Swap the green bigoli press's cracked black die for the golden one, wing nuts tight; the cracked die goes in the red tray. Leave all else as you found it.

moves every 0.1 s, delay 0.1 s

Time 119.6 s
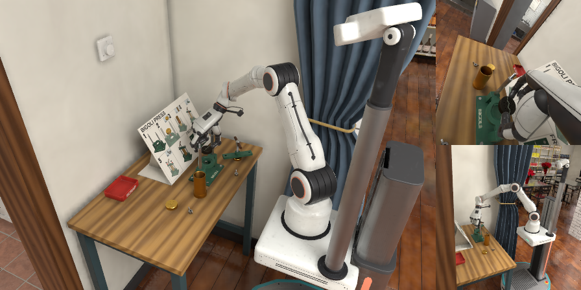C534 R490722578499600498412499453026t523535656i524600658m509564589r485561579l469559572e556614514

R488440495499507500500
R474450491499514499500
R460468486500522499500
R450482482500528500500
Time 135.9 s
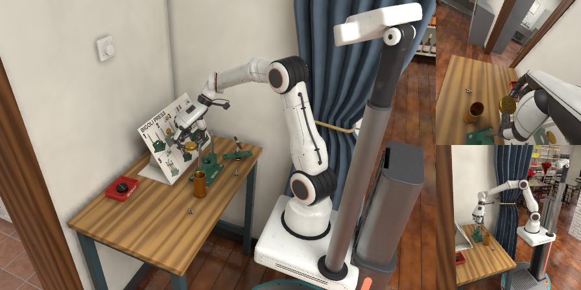C534 R477704559499600498412498453026t523535656i523601660m509564589r486561579l469560572e556605500

R530491546
R526517539
R518540525
R508551510
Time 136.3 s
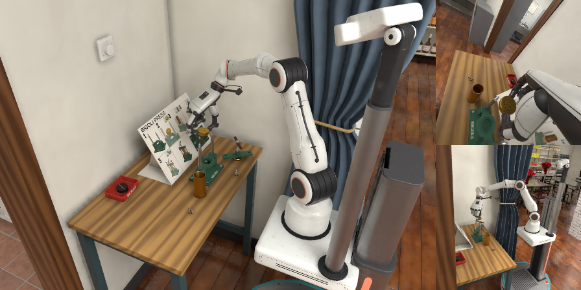C534 R488703575499600497412498453026t523535656i523601660m509564589r486561579l469560572e557610509

R503553501
R501547498
R501539498
R501530498
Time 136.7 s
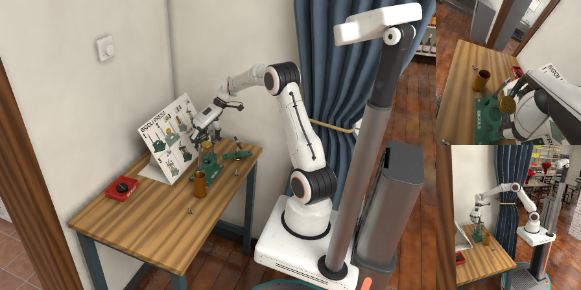C534 R490727578500600497412499453026t523535656i523601660m509564589r486561579l469560572e554617518

R501519498t502519493i503481493
hold
hold
hold
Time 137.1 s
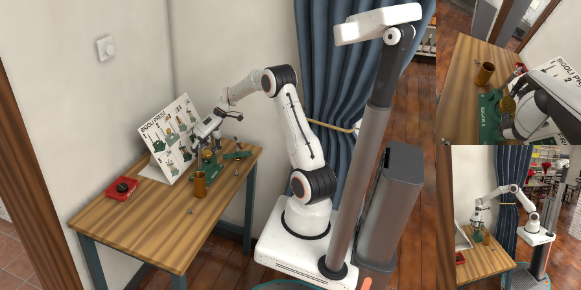C534 R490734578500600497412499453026t523535656i523601660m509564589r486561579l469560572e553619519

hold
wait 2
R500499499
hold
hold
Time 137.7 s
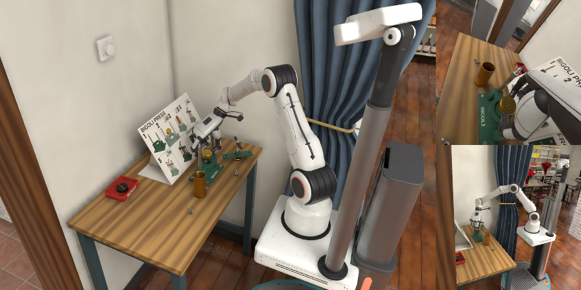C534 R490734578500600498412499453026t523535656i523601660m509564589r486561579l469560572e553619519

R501498498
hold
R501499499
R500503499498500500500
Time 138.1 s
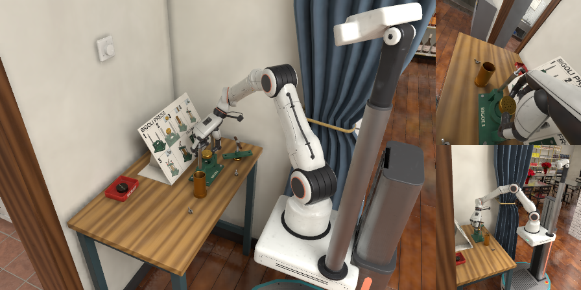C534 R490734578500600498412499453026t523535656i523601660m509564589r486561579l469560572e553619519

R499508499497500499500
R500510499
R500509499499500500500
R501506499
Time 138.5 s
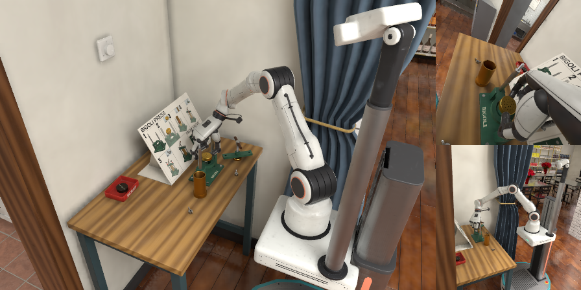C534 R490739578501600494412498453026t523535656i523601660m509564589r486561579l469560572e552622522

R501505499
R501504499
R500504499
R500502499
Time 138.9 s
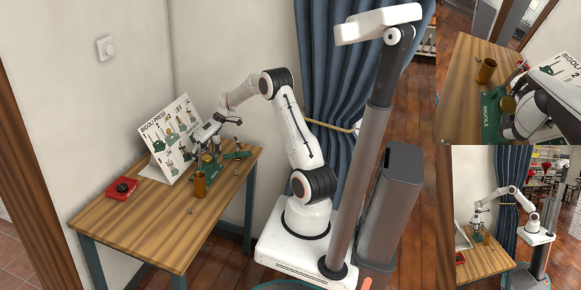C534 R490742578501600494412498453026t523535656i523601660m509564589r486561579l469560572e551623523

R501501499
R501500499
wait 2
Rt501510497i501490497
R501498498t500501500i500499500
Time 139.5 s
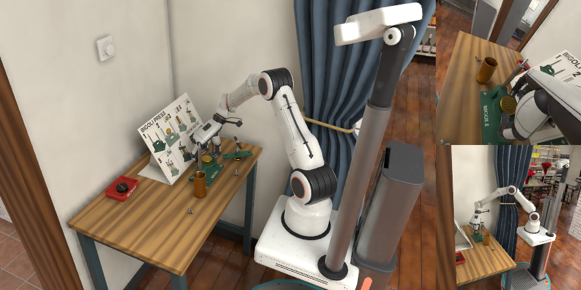C534 R490742578501600494412498453026t523535656i523601660m509564589r486561579l469560572e551624524

R501497498t500500501i500501502
R501496499t500500501
R500496499i500499501
R500496499
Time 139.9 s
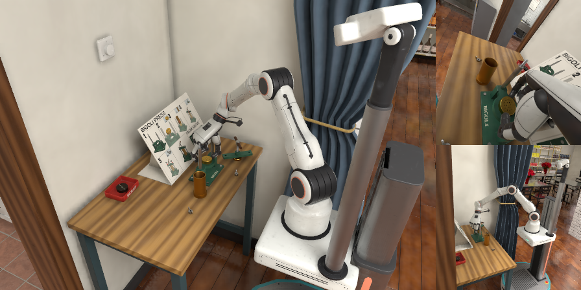C534 R490741578501600494412498453028t523534657i522603662m509564589r486561579l469560572e552623523

R501496499
R501493499
R501481499t499499502m500499502r500499501l500499501
R501467499t499497502i500500499m500499508r500498506l501498505
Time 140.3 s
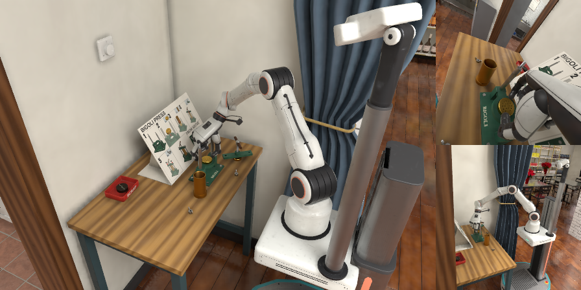C534 R490737578501600494412498453027t523534658i522602662m509564589r486561579l468559572e552622522

R500454499501501500500t499496502i500501499m500497510r500498505l501498504
R500446496501502500500t498495505i499504504m500498510r500498509l501498508
R499444489504507500500t497493512i499505510m500500508r500499506l500499505
R497446481507512499500t498493511m500501506r500500505l500500504
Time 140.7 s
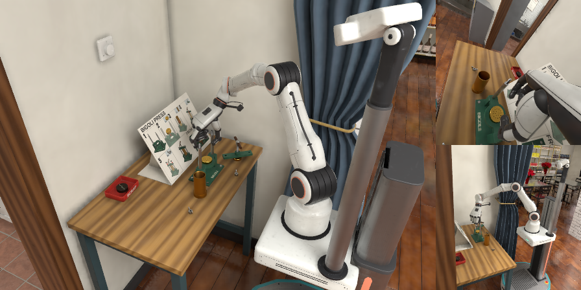C534 R490716576500600498409499458035t521527665i521606667m509561602r486558589l469556580e557611511

R496461474510516499500t499497506i500504506r500500503l501500502
R496479471512518500500t500495502r500500503l501500502
R496490469513519500500t502499500m500500501l501500502
R496498467514520500500r500499502l500499502
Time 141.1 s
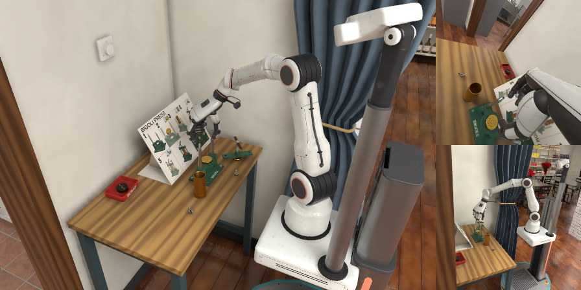C534 R488705565503599514401505484043t520522672i521610673m509562605r486558592l470557583e565598486

R495505469513520499500t501503499
R496506477510515500500t500501500
R497505484508509500500l501500501
R499505488506507500500
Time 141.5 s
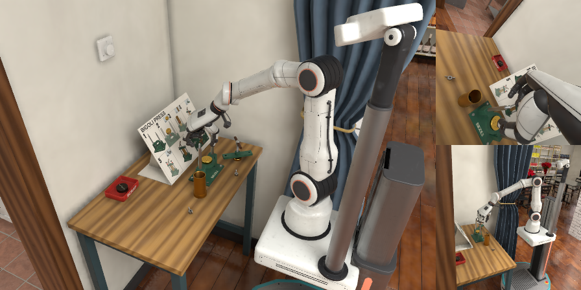C534 R486707556508596528401506509041t521524672i521610673m509562605r486557594l469555584e572595471

R499506488505507500500t500499500
R499506488505507500500
R498505488505507500500
R498505490505506499500
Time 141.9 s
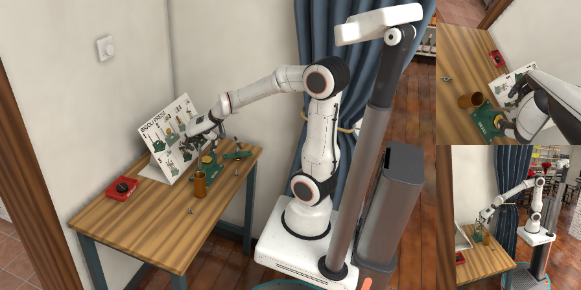C534 R485709551512593534402505520042t521523672i521610673m509562605r486557594l470556585e575594467

R499506492504505499500
R499506493503505500500
R500507493503505500500
R499506493503504500500
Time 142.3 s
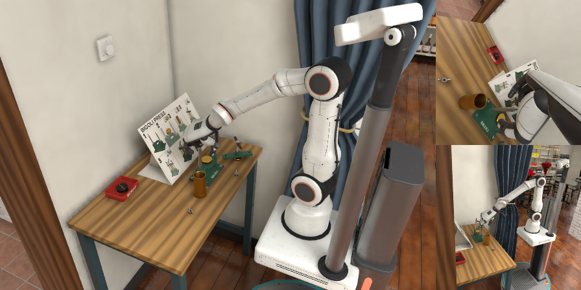C534 R485712548515591538404504528042t521523672i521610673m509562605r486557594l470556585e575594466

R499507493503504500500
R499507493503504500500
R499507493503504500500
R499506493503504500500
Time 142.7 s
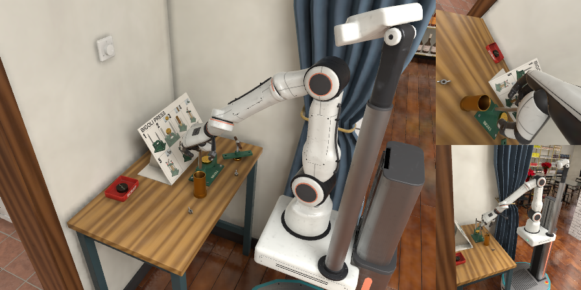C534 R484715545518590540406503534042t521523672i521610673m509562605r486557594l470556585e574594466

R499506494503505500500
R499511494503505500500
R499520493504505500500
R499525492504505500500
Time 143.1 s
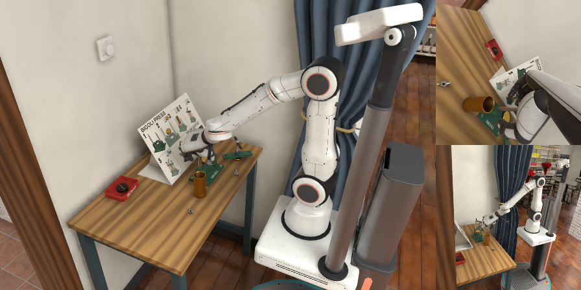C534 R484721543521588543409502541042t521523672i521610673m509562605r486557594l470556585e570595468

R498526493503504501500
R499524496502502501500
R501516499
R501506500
